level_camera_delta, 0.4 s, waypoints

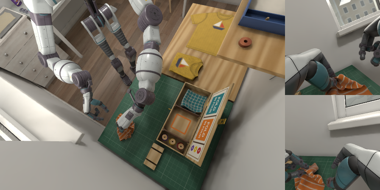R -381 777 166, 58 74 -34, -52 1 -86, 19, tips 22 30 154, 23 85 155, 8 55 93. L -262 790 85, -42 85 -31, 45 49 74, 0, tips 21 -44 154, 26 -62 154, 9 -56 79. Base. Camera 1666, -16 93 33, 99 17 0

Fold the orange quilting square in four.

R499501500500500500500t500500500i500500500m500500500 L484485459520500489501t503472489i505527487m500501501 B500500500
